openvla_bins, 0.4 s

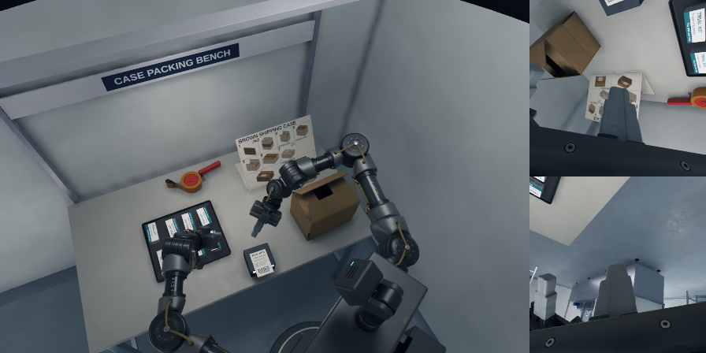R -38 217 1379, -44 83 35, 89 44 8, 0. L -179 224 1371, 41 0 91, -90 -12 41, 0. Base. Camera 1649, 2 -55 -83

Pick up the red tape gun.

128 128 128 128 128 128 0 128 128 128 128 128 128 0 207 131 147
